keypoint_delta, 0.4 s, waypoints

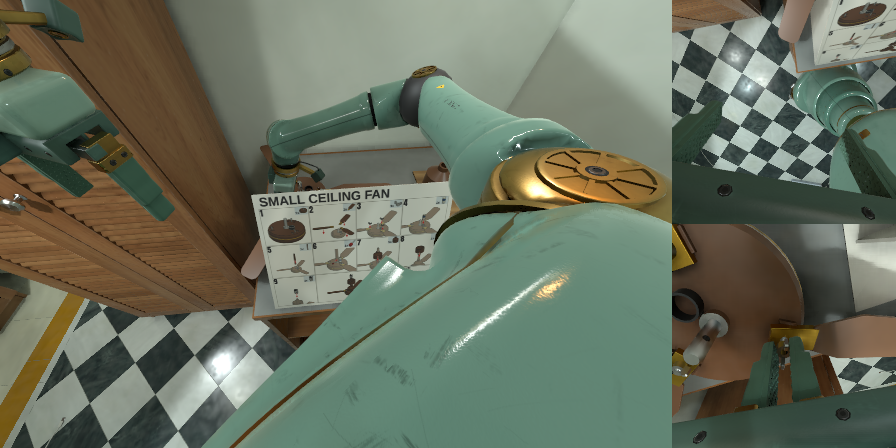R -143 499 441, -15 99 1, -3 0 -100, 12. L -248 186 173, 0 100 0, 96 0 -29, 110. Base. Head -46 54. Camera 1394, 0 81 58, 100 0 0

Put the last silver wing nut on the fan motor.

R499509500500500488500500512 L500500500 B500500500
